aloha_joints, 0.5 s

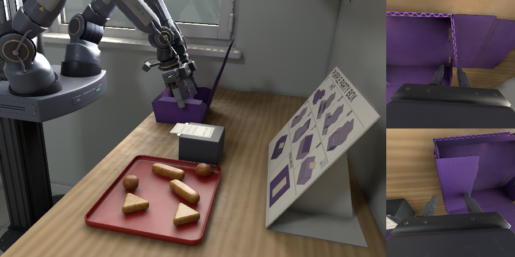R joints -31 50 -14 95 -21 23 35, 545 -15 88, 34 12 -93, -7 99 10, 66. L joints -20 43 -27 111 -67 2 64, 536 212 61, 47 1 -88, 1 100 2, 32. Torso joints 559. Base. Camera 817 -1092 437, -19 90 -38, 97 23 5
[-0.341, 0.745, -0.476, 1.937, -1.171, 0.037, 1.117, 0.29, -0.547, 0.865, -0.246, 1.665, -0.369, 0.409, 0.619, 0.60, 0.559, 0.000, 0.000, 0.000]

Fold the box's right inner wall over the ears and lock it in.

[0.097, 0.593, 0.113, 1.870, -0.956, 0.452, 0.481, 0.49, -0.548, 0.873, -0.251, 1.664, -0.371, 0.413, 0.620, 0.60, 0.559, 0.000, 0.000, 0.000]
